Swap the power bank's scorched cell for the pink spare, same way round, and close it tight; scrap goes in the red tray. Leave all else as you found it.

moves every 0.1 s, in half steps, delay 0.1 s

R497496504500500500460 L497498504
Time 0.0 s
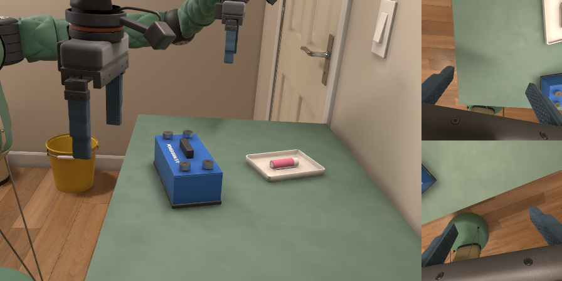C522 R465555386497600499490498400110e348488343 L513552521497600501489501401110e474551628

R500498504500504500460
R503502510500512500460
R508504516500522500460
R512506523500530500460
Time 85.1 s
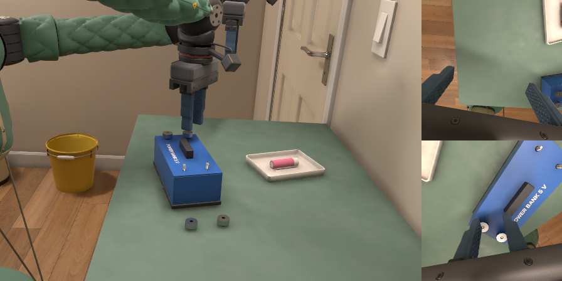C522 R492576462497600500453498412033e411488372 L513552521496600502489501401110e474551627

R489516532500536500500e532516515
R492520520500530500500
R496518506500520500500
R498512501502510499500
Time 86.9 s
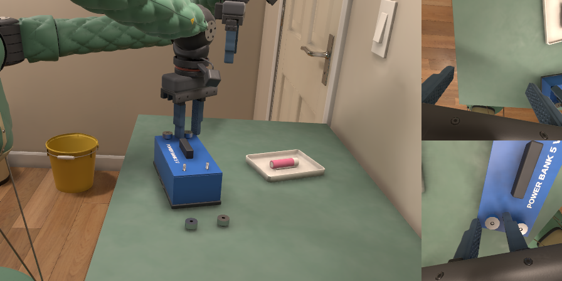C522 R490584469497600501429499430033e416490375 L513552522496600501489501401110e474551627

hold
R498496501500500500476
hold
R498498501
hold
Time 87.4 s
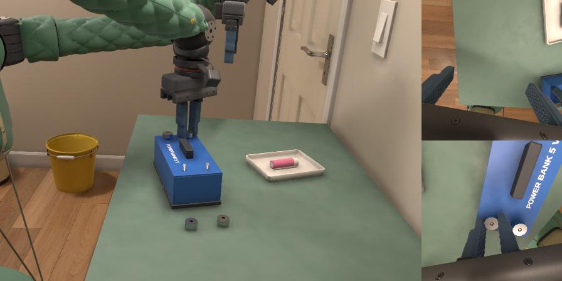C522 R490584468497600501429498430019e416490375 L513552522496600501489501401110e474551627

hold
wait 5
R498498501500490500500
R500498500500468500500
R500498500500442500500e521534489
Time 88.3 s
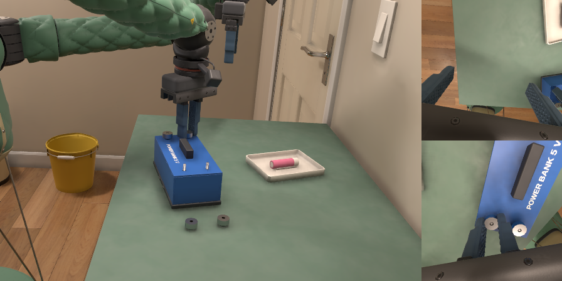C522 R490584468497600501433498426018e416490375 L513552522496600501489501401110e474551627

R500498500500418500500e524544486
R498498501500404500500e523546484
R499498503499396498500e521548485
R499500503502398499500e521546487
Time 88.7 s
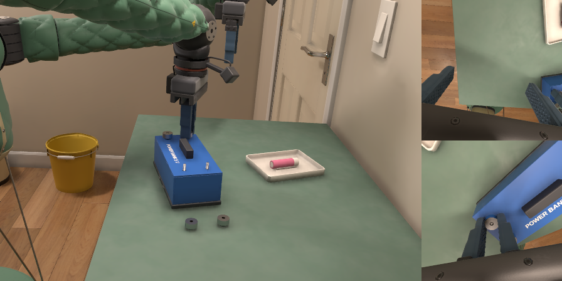C522 R491584467497600498488498401018e418496371 L513552522496600501489501401110e474551627

R499500503502398499500e521544487
R499500503500398500500e521544489
R501500502500398500500e520544490
R499500503500396500500e518542491
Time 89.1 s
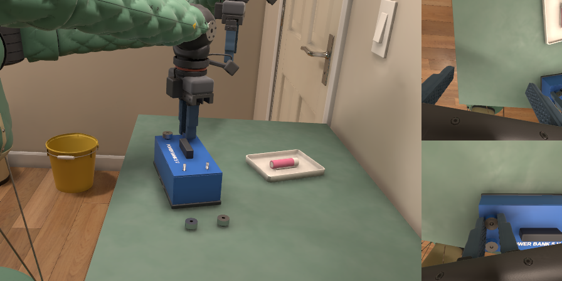C522 R492584466499600497559498419018e420504368 L513552521496600502489501401110e474550627

R499500503502396499500e518540491
R499500503502398499500e517534494
R499500503500398500500e510506506
R499500503500398500500e509504509
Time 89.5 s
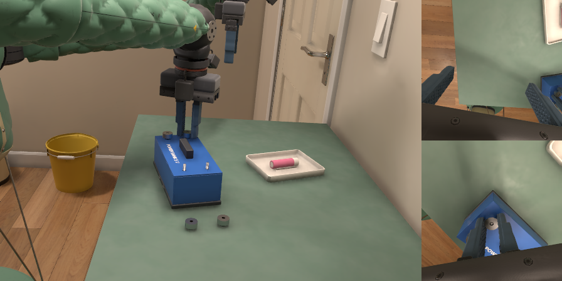C522 R494584466501600497598498483018e421510365 L513552521496600502489501401110e474550627

R499500503500396500500
R499500503500400500500e510502506
R499498503500400500500e510500506
R498498501500396500500e513520500
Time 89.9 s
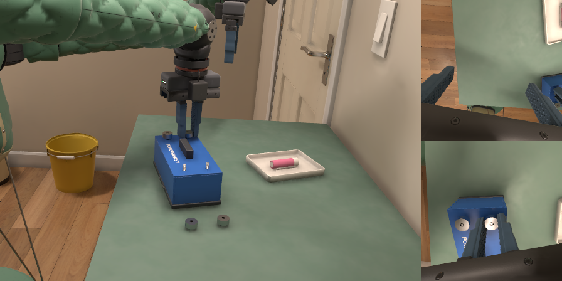C522 R495584467503600499578499563018e421509366 L513552521496600502489501401110e474550627

R498498501500398500500e509508504
R498500501500398500500e506500508
R498500501500398500500e512514501
R498500501500398500500e512516501
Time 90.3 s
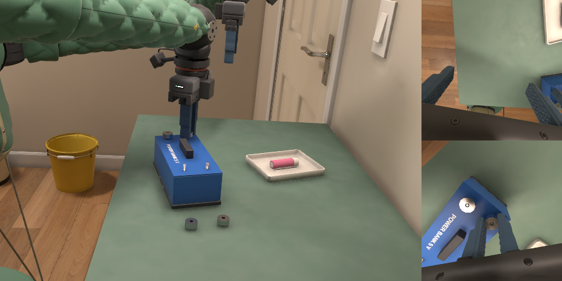C522 R495584469503600501523499597018e421509366 L513552522496600501489501401110e474551627

R498500501500398500500e508500507
R498500501500410500500
R497500499500430500500
R497500499500456500500
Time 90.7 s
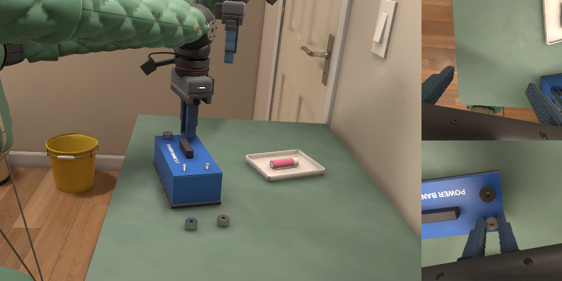C522 R494584470501600502455498589018e421509366 L513552522496600501489501401110e474551627

R497500499500480500500
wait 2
R497500499500500500514
R497500499500500500511
hold
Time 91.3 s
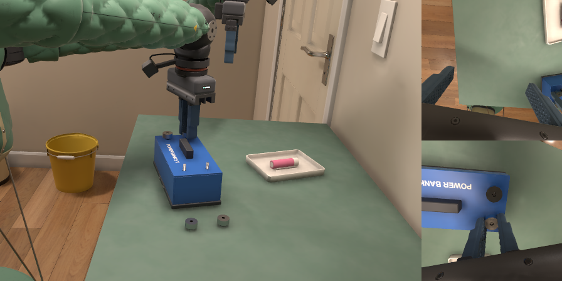C522 R493584470501600503442498582018e421511365 L513552522496600501489501401110e474551627

hold
R498496501
hold
R499496503500504500500
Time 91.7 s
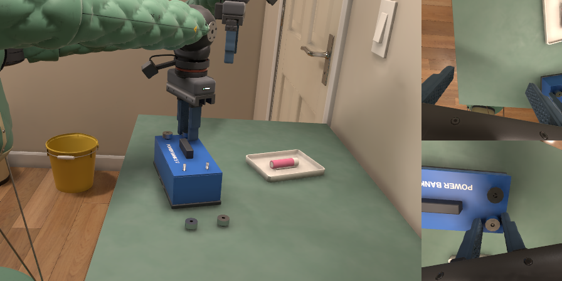C522 R493584470501600503442498582029e421511365 L513552521496600502489501401110e474551627

R499496503500524500500
R498498501500546500500
R498498501500574500500e505490511
R498496501500598500500e505484513
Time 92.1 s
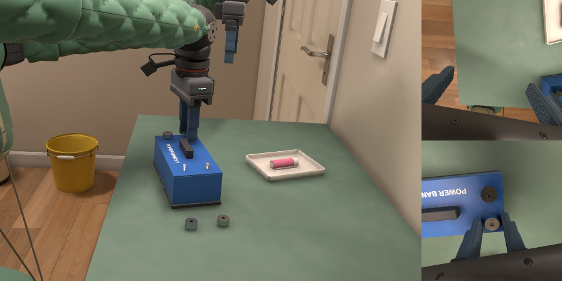C522 R494584470501600503464498593029e421509366 L513552522496600501489501401110e474551627

R498496501500604500500e504478516
R496498502500608500500e503474519
R496496502499606498500e502472521
R498496501498606501500e503472523
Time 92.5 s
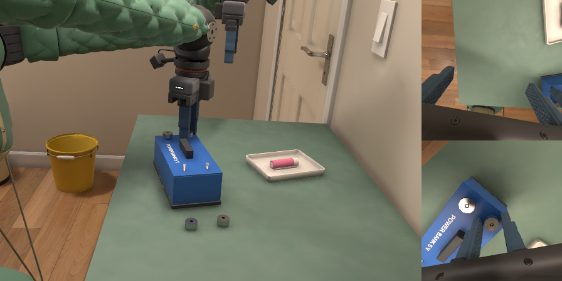C522 R495584469503600501541498591029e419503368 L513552522496600501489501401110e474551627

R498496501500608500500e504470525
R498496501500608500500e502468526
R498496501500608500500e503468528
R498496501500608500500e502468530
